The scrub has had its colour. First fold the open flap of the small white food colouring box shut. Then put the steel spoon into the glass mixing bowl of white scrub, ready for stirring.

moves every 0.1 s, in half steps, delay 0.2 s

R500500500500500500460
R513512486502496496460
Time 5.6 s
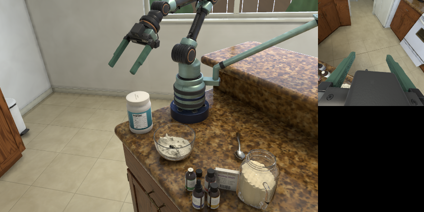C530 R468574432448558437421494560080

R534530467501490492460
R555546450501484487500
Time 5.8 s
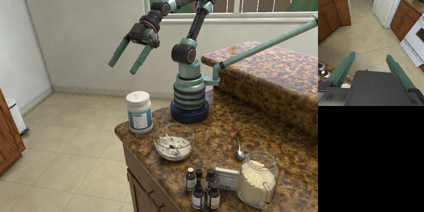C530 R468574432448558437420495560080

R570556439503480484460
R583562436505478483460
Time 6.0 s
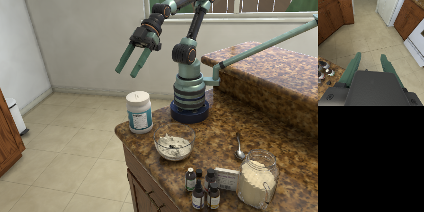C530 R472578428453560435418497557040

R592566436505478483500
R595566437505478483500
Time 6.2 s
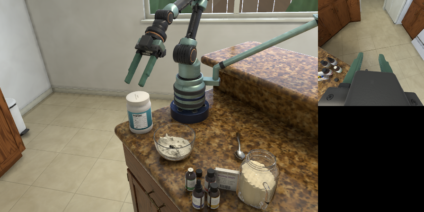C530 R480584421462564433414501551034

R595566439507478484500
R596566440506480485500
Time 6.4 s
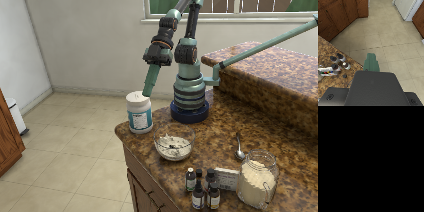C530 R489591415471567432410506544000

R598564441504482486500
R599564443504482486500
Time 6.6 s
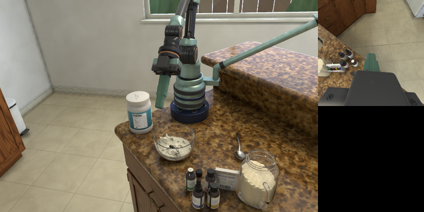C530 R498598409480571432408509537000

R599564443504484486500
R596562446503486488500
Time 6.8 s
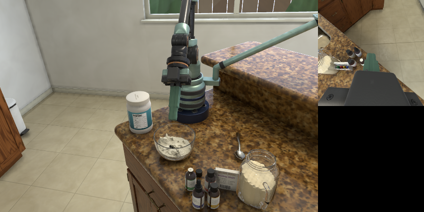C530 R507605403487572432406513532000

R590556450502486490500
R581548459504488491500
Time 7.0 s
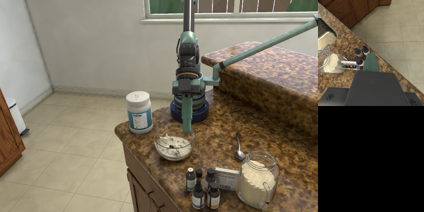C530 R517612397494574433405517527000

R572540466503490493500
R551526479501494494500
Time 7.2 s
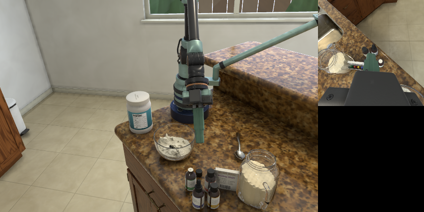C530 R525617392499575434405520523000

R526512492
R510502498
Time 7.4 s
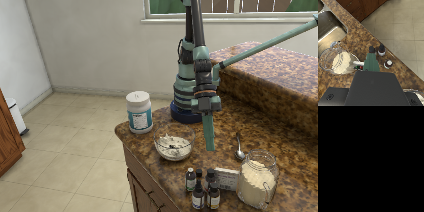C530 R532621389503576435404521520000

hold
hold
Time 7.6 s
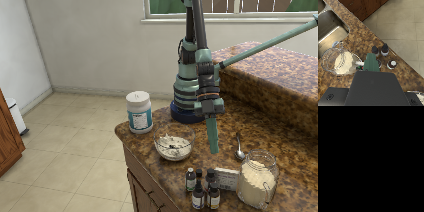C530 R533622389504576435405522520000

hold
R516518494506496501500
R532540488511492500500
